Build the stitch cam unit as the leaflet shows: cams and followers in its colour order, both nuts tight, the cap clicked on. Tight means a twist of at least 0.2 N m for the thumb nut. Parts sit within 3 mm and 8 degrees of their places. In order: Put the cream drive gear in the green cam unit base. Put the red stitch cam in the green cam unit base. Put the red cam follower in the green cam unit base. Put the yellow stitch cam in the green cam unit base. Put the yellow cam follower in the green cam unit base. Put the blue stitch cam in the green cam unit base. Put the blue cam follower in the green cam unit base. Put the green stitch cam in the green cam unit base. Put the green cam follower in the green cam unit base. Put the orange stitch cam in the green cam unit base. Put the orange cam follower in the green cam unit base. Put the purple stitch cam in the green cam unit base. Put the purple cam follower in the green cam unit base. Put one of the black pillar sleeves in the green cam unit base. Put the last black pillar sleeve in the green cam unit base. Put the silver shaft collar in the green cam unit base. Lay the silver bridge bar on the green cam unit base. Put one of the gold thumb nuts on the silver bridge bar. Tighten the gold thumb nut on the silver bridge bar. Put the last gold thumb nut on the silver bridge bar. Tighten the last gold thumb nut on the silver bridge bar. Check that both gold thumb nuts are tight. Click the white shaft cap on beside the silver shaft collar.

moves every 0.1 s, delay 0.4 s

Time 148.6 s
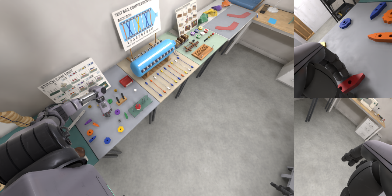C563 R631650206500600501571500571096t515488623i526605624m505606625r484606622l460602603e574616118 L418724327500600500450500587031t515476624i523430625m505430625r489460566l473463560e393629286 E545562

Lt500496500i500505500m500505500
Lt500496500m500505500
Lt500496500i500505500m500505500
Li500505500m500505500
Lt500497500i500505500m500505500
Lt500497500i499506500m500505500
Lt500496500i499506500m500505500
Lt500501500i499507499m500500499
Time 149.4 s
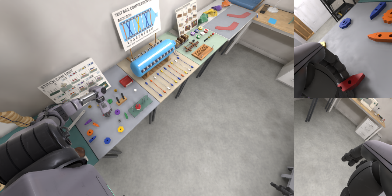C563 R631650206500600501571500571096t515488623i526605624m505606625r484606622l460602603e574616118 L418724327499600500450500587022t515472624i522435625m505436625r489460566l473463560e393629286 E545562

Lt500496499i500503499m500502499
Lt501491497i500503498m500504498r500500498l500500498
L500500501t501486496i500504498m500506498r500500497
L500498501r500500497l500500497
L500494501i500506498r500500497
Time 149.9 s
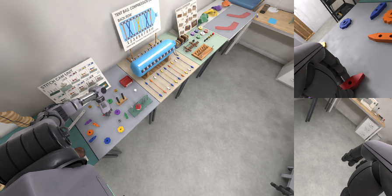C563 R631650206500600501571500571096t515488623i526605624m505606625r484606622l460602603e574616118 L418724326499600500450500587015t515471625i522440626m505441626r489460566l473463560e393629286 E545562

L500491500t501489497r500500497l500500498
L500489500r500500497l500500498
L503489499
L508486498500498500500r500499497l500500498
L515483497500496500500
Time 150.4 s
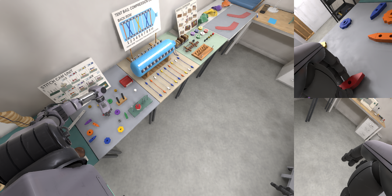C563 R631650206500600501571500571096t515488623i526605624m505606625r484606622l460602603e574616118 L419723327499600500450500587014t515469624i522440625m505441625r489460563l473462557e392628287 E545562

L521479497500495500500r500499497l500499498
L525477496500494500500
L527476496499494499500
L529475498499494499500m500506497r500498499l500499498
L533473501500495499500
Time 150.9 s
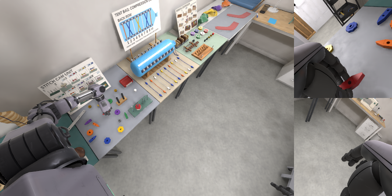C563 R631650206500600501571500571096t515488623i526605624m505606625r484606622l460602603e574616118 L422716326499600501448499585014t515469624i522441625m505441625r488459558l473462554e387622288 E545562

L535472503500495500500
L537472505500496500500
L537473506500496499500
L536475508500496499500
L533479510
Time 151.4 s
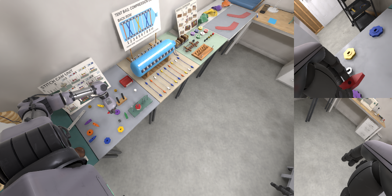C563 R631650206500600501571500571096t515488623i526605624m505606625r484606622l460602603e574616118 L438702325499600501439499579013t515469624i522441625m505442625r488457556l472461551e383613292 E545562

L529486513500498500500
L524494514
L522499516
L522501517
L524500519500500500500
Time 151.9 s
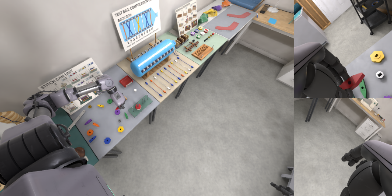C563 R631650206500600500571500571096t515488623i526605624m505606625r484606622l460602603e574616118 L456690329499600500434499575013t515469624i522441625m505442625r488457556l472461551e389619295 E545562

L525500519
L525499519
L526499520
L527498521
L527499520
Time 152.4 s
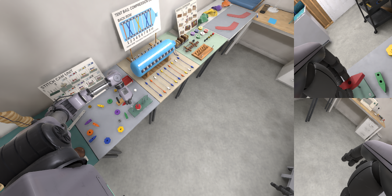C563 R631650206500600500571500571096t515488623i526605624m505606625r484606622l460602603e574616118 L466689337499600500433500575013t515469624i522441625m505442625r488457556l472461551e403630296 E545562

L528501517
L530503512
L533506507
L533508503
L526511502
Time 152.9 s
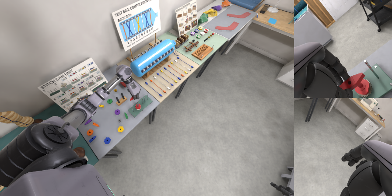C563 R631650206500600500571500571096t515488623i526605624m505606625r484606622l460602603e574616118 L481688348499600500433500575013t515469624i522441625m505442625r488457556l472461551e429637300 E545562

L515514502
L505514501
L501512500
L500508500
hold
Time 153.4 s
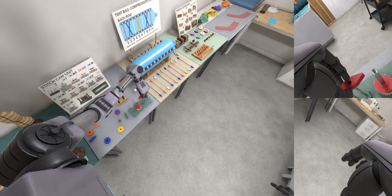C563 R631650206500600500571500571096t515488623i526605624m505606625r484606622l460602603e574616118 L496692351499600500434500575013t515469624i522441625m505442625r488457556l472461551e447638301 E545562

hold
hold
L500501499499500499500
L500502499498500498500
L500503499498500498500
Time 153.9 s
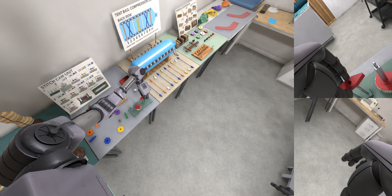C563 R631650206500600501571500571096t515488623i526605624m505606625r484606622l460602603e574616118 L496697351499600500433499575013t515469624i522441625m505442625r488457556l472461551e448638301 E545562

L500503500
L501505500
L501505500
L501506500
L500506499
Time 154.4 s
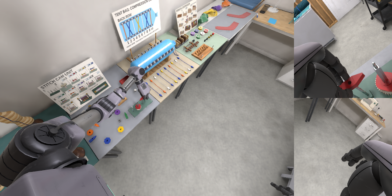C563 R631650206500600501571500571096t515488623i526605624m505606625r484606622l460602603e574616118 L496698351501600498434502575013t515469624i522441625m505442625r488457556l472461551e448638301 E545562

L500507499
L500507500
L500509500
L500510500
L499511499
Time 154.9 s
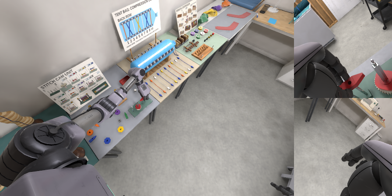C563 R631650206500600501571500571096t515488623i526605624m505606625r484606622l460602603e574616118 L497700351501600498434502575013t515469624i522441625m505442625r488457556l472461551e449638301 E545562

L499510499
L500507499
hold
hold
Lt502491498i500503499m500504498l500499500
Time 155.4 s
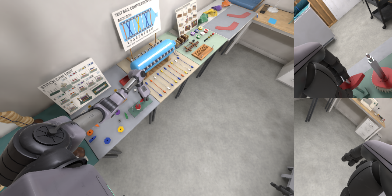C563 R631650206500600501571500571096t515488623i526605624m505606625r484606622l460602603e574616118 L496706351501600498434502575013t515469624i522441625m505442625r488457556l472461551e452638301 E545562

Lt501497500i500501500m500502500
Lt500501500i500499500m500499500l500501500
Ll500501500
Li500499500m500499500
Lt500501500i500499500m500499500
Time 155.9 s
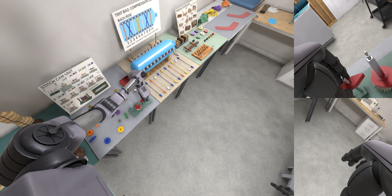C563 R631650206500600501571500571096t515488623i526605624m505606625r484606622l460602603e574616118 L497706350501600498434502575014t515470624i522440625m505441625r488457556l472460551e452638301 E545562

Lt500503500i500497500m500497500
Lt500506500i501493500m500492500r500501503l500500502
Lr500502506l500501506
Lt500502500m500495500r500503507
Lt500499500i500498500r500502506l500501505
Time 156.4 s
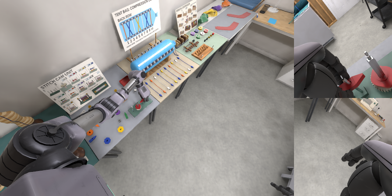C563 R631650206500600501571500571096t515488623i526605624m505606625r484606622l460602603e574616118 L497706350501600498434502575018t515472624i522439625m505440625r488457556l472461551e452638301 E545562

L499502500499500500500t500498500r500501504l500501506
Ll500501507
Lr500500502
Ll500499506
L500503498
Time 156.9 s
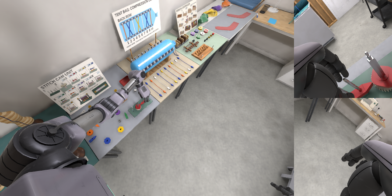C563 R631650206500600501571500571096t515488623i526605624m505606625r484606622l460602603e574616117 L497706351502600499434502575029t515476624i522432625m505432625r489460564l473462556e451638301 E545562

L500499498
L501494497i500499500m500499500
L500485498
L500476500t500501500i500499500m500499500l500500498
L499470501m500499500l500500496
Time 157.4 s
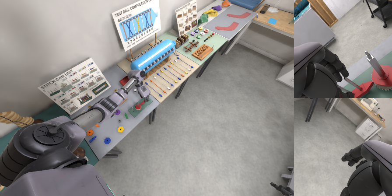C563 R631650206500600501571500571096t515488623i526605624m505606625r484606622l460602603e574616117 L497705351503600499433503575028t515475624i522432625m505432625r489460566l473463562e451638301 E545562

L500470500t500502500i500499500m500498500l500500496
L497474496t500501500m500499500
L494481492500499500500t500502500i500498500m500498500
L490490488500498500500
L487496485500498500500
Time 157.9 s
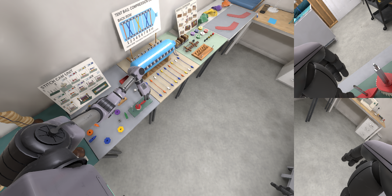C563 R631650206500600501571500571096t515488623i526605624m505606625r484606622l460602603e574616117 L497695351502600498434503575030t515476624i522431625m505431625r489460566l473462561e447638301 E545562

L484500482500498500500t500502500i500498500m500498500
L483502480500497501500
L483502480500497501500t500503500i500497500m500498500
L482501479500497500500t500502500i500499500
L482501477500497500500t500503500i500497500m500497500
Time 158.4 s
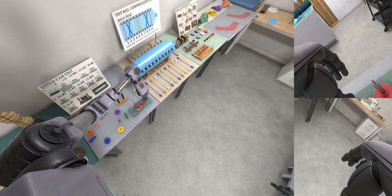C563 R631650206500600501571500571096t515488623i526605624m505606625r484606622l460602603e574616117 L492688345501600499432502573034t515478624i523428625m505428625r489460566l473462560e437640299 E545562

L481501476499497500500t500501500i500499500m500498500
L482501475499497500500t500503500i500497500m500497500
L481501477500497500500t500502500i500499500m500499500
L481501478500497500500t500504500i500497500m500497500
L481501478500497500500t500501500i500499500m500499500
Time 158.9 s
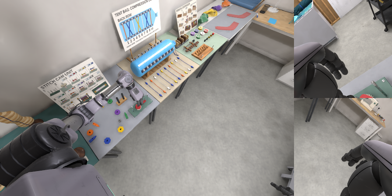C563 R631650206500600501571500571096t515488623i526605624m505606625r484606622l460602603e574616117 L483689334500600500428500569041t515481624i523425625m505425625r489460566l473462560e419641292 E545562

L481502478500497501500t500503500i500497500m500497500
L482505478500497501500t500501500i500499500m500499500
L481511476500497500500t500503500i500497500m500497500
L480517474500497499500t500501500i500499500m500499500
L478522472500497500500t500502500i500498500m500498500
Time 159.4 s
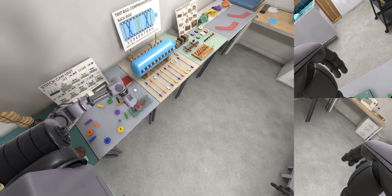C563 R631650206500600501571500571096t515488623i526605624m505606625r484606622l460602603e574616117 L473689321499600500424499565048t515485624i523422625m505422625r489460566l473462560e396632287 E545562

L476524471500497500500
L478524471500497500500t500502500i500498500
L477525470500497500500m500499500
L479526471500497500500t501502500i500498500m500499500
L480526472500497500500i500499500m500499500
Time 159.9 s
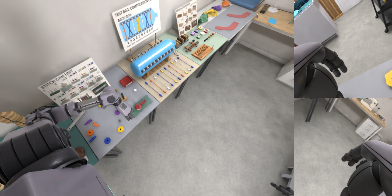C563 R631650206500600501571500571096t515488623i526605624m505606625r484606622l460602603e574616117 L462698308499600500420499561053t514487624i524419625m505419625r489460566l473462560e383624280 E545562

L486526480m500499500
L493525489
L499520497
L500514499
L499507500
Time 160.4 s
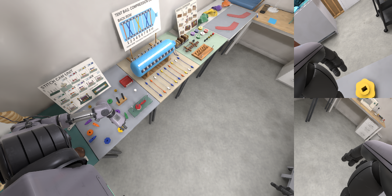C563 R631650206500600501571500571096t515488623i526605624m505606625r484606622l460602603e574616117 L452710295499600500418499557057t515489624i524417625m505418625r489460566l473462560e378623269 E545562

hold
hold
hold
L501502500
L500505500
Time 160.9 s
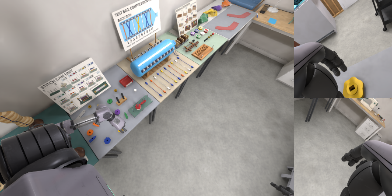C563 R631650206500600501571500571096t515488623i526605624m505606625r484606622l460602603e574616118 L451718293499600500418499557057t515489624i524417625m505417625r489460566l473462560e381630262 E545562

L500508500
L500510500
L500511500
L500510499
L500508499
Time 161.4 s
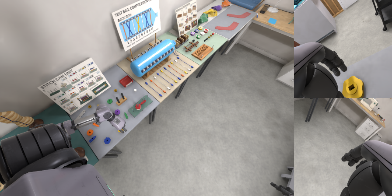C563 R631650206500600501571500571096t515488623i526605624m505606625r484606622l460602603e574616118 L451719293499600500418499557057t515489624i524417625m505417625r489460566l473462560e382631261 E545562

L500507500
hold
hold
Lt500498500i500502500m500502500
Lt500494500i500505500m500505500
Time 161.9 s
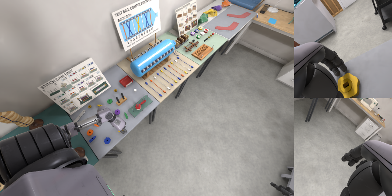C563 R631650206500600501571500571096t515488623i526605624m505606625r484606622l460602603e574616118 L451724293499600500418499557057t515489624i524417625m505417625r489460566l473462560e385634259 E545562

hold
hold
Lt500496500i500505500m500504500
Lt500496500m500504500
Lm500504500
Lt500501500i500505500m500499500
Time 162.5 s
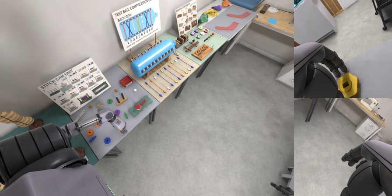C563 R631650206500600501571500571096t515488623i526605624m505606625r484606622l460602603e574616118 L451724293499600500418500557050t515486624i524419625m505422625r489460566l473462560e386635259 E545562

Lm500499500
Li500505500
hold
Li500505500
Li499505500
hold
L498500501i499506500
L498498501
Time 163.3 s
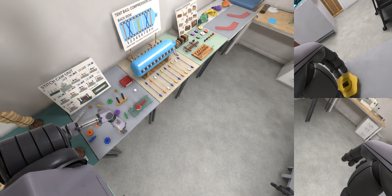C563 R631650206500600501571500571096t515488623i526605624m505606625r484606622l460602603e574616118 L452724293500600500418500557048t515485624i523422626m505423625r489460566l473462560e386635259 E545562

L499494500i500503499
L501491500500500500500t500493500m500502500r500500499l500500499
L501488502t501488499i500503499m500504499r500500497l500500497
L503484506500501500500t501486498i500505499m500505499
L510476514500503500500t501489498i499507499r500500497l500500497
L516469521500505500500t501489498i499508499m500505499r500500497l500500498
L519466526500506500500r500500497l500500498
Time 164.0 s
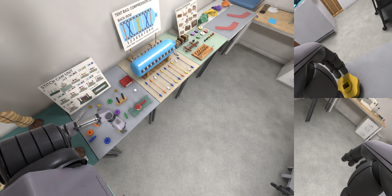C563 R631650206500600501571500571096t515488623i526605624m505606625r484606622l460602603e574616117 L451722293499600500418499557046t515486625i523425625m505424625r489460566l473462560e384633259 E545562

L518467526500506500500r500500497l500500498
L518466527500506500500
L517466527500506500500r500499497l500499498
L518466527499506500500
L519468528499506500500
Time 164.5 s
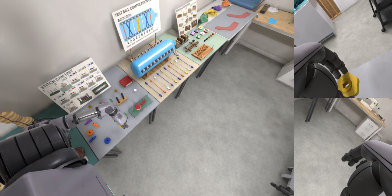C563 R631650206500600501571500571096t515488623i526605624m505606625r484606622l460602603e574616117 L457709301499600500421499562043t515483624i523425625m505426625r489460561l473462555e383629270 E545562

L520476527500504500500r500499499l500499498
L519486525500502500500
L519494525500501500500
L519499526r500499499l500499499
L520502526
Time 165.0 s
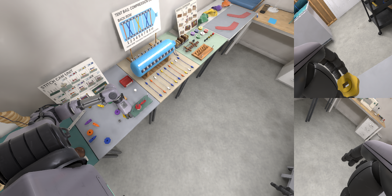C563 R631650206500600501571500571096t515488623i526605624m505606625r484606622l460602603e574616118 L466692315499600500428499570043t515483624i523425625m505426625r488459557l473461553e389627285 E545562

L520502526
L520501528
L518501527
L516504522
L511506514
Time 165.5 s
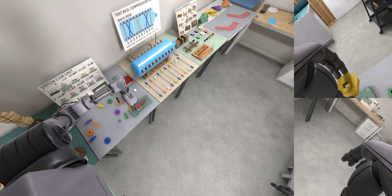C563 R631650206500600500571500571096t515488623i526605624m505606625r484606622l460602603e574616118 L476688328499600500430500571043t515483624i523425625m505426625r488458556l472460551e405636290 E545562

L506507507
L502506503
L501505500
hold
L500500500
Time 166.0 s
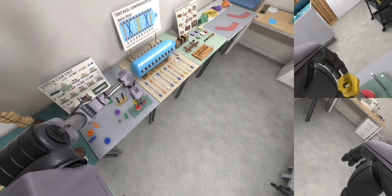C563 R631650206500600500571500571096t515488623i526605624m505606625r484606622l460602603e574616118 L484690339499600500430500571043t515483624i523425625m505426625r488457556l472460550e423641294 E545562

hold
hold
L500502499501500500500
L500505499
L500509499
L500511499
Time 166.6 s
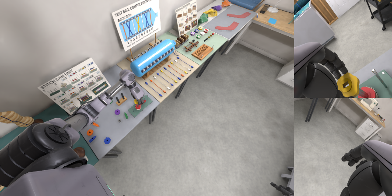C563 R631650206500600501571500571096t515488623i526605624m505606625r484606622l460602603e574616118 L485692340499600500430499571043t515483624i523425625m505426625r488457556l472460550e425641294 E545562

L500513499
L500513500
L500511501
L499509501
L499508500
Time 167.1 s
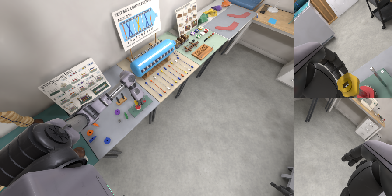C563 R631650206500600501571500571096t515488623i526605624m505606625r484606622l460602603e574616118 L485695340499600501430499571043t515483624i523425625m505426625r488457556l472460550e426642293 E545562

L499508500
L500511500
L500514500
L500516500
L500516501
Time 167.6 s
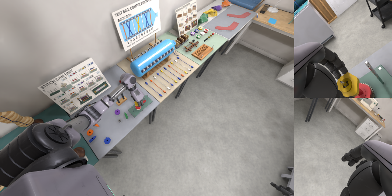C563 R631650206500600501571500571096t515488623i526605624m505606625r484606622l460602603e574616118 L485701340499600501430499571043t515483624i523425625m505426625r488457556l472460550e428643292 E545562

L500516500
L500515500
L500509501
hold
hold
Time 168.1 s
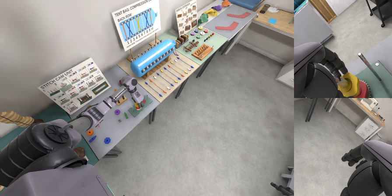C563 R631650206500600501571500571096t515488623i526605624m505606625r484606622l460602603e574616118 L485708340499600501430499571043t515483624i523425625m505426625r488457556l472460550e432645291 E545562

hold
Lt501494500i500504500m500502500
Lt500499500i500500501m500501500
L500500500t500501500i500499500m500499500
hold
Lt500501500i500499500m500499500
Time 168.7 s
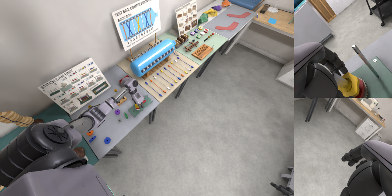C563 R631650206500600501571500571096t515488623i526605624m505606625r484606622l460602603e574616118 L485712340499600501430499571043t515483624i523425625m505426625r488457556l472460550e434645291 E545562

Lt500501500i500499500m500499500
Lt500504500i500496500m500496500
Lt500503500m500496500r500501502l500501502
Lm500496500r500501505l501502505
Lr500502506l501502506
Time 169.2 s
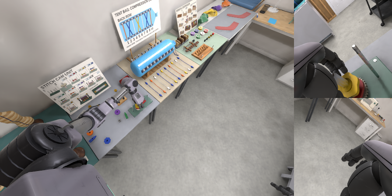C563 R631650206500600501571500571096t515488623i526605624m505606625r484606622l460602603e574616118 L485712340499600501430498571046t515485624i523423626m505424625r488457556l472460550e434645291 E545562

Lr500502506l500502505
Lr500501505l500501504
hold
Lr500500502
hold
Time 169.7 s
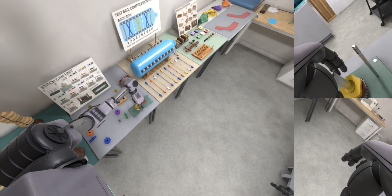C563 R631650206500600501571500571096t515488623i526605624m505606625r484606622l460602603e574616118 L485712340499600501430498571054t515488624i524419626m505419625r489459561l473462556e434645291 E545562

L500496500l500500501
L500490499
L499482500
L500473501
L500467502
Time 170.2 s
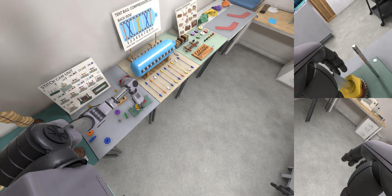C563 R631650206500600501571500571096t515488623i526605624m505606625r484606622l460602603e574616118 L485711340499600501430499571054t515488624i524419626m505419625r489460566l473463559e434645291 E545562

L501465500
L498467499t500499500
L493468497500502500500
L480476493499505500500
L465489488499508500500t500495500i500502500m500502500l500500499
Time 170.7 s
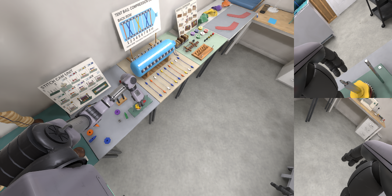C563 R631650206500600501571500571096t515488623i526605624m505606625r484606622l460602603e574616117 L485699340499600502430498571054t515488624i524419626m505419625r489460566l473463560e429644292 E545562

L454499485499510500500t500499500i500501500m500501500l500499500
L452503484499511500500t500496500i500505500m500504500
L453503485499511500500t500496500i500505500m500505500
L454503486499511500500i500505500m500505500
L455504490499512500500t500499500i500501500m500501500l500501500
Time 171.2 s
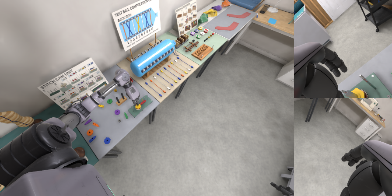C563 R631650206500600501571500571096t515488623i526605624m505606625r484606622l460602603e574616117 L475688336499600502436498577050t515485624i524420626m505420625r489460566l473463559e415638294 E545562

L456506498499514500500t500495499i500504499m500502499r500500499l500500499
L457508505499517500500t499500500i500503500m500501500r500500501l500501500
L457509508499517500500t500501500i500501500m500500501
L458509509500517500500t500497500i500502500m500502500r500499500l500500499
L457509510500517500500t500499500i500501500m500501500l500499500
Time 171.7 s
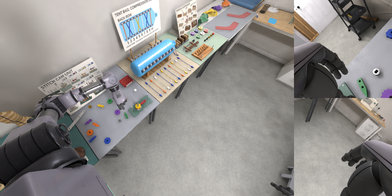C563 R631650206500600501571500571096t515488623i526605624m505606625r484606622l460602603e574616117 L451690330499600501453499588042t515481624i523425626m505424625r489460566l473462560e392622295 E545562

L458509510500517501500t500497500i500502500m500504500
L459510511500517501500t500497500i500502500m500502500
L459510511500517501500t500500501m500501500r500501501
L462511511500516501500t501500500m500501500l500501500
L465511512501515501500t500495499i500503499m500503499r500500499l500501499
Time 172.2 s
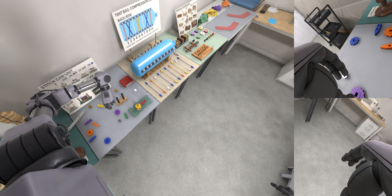C563 R631650206500600501571500571096t515488623i526605624m505606625r484606622l460602603e574616117 L429694334500600500481500598036t515479624i523428625m505427625r489459566l473462559e388616297 E545562

L469512513501513500500t500499500i500499500m500502500r500500499l500501500
L475510512500511501500i500499500
L482508511500508501500r500500501
L489506507501505501500
hold
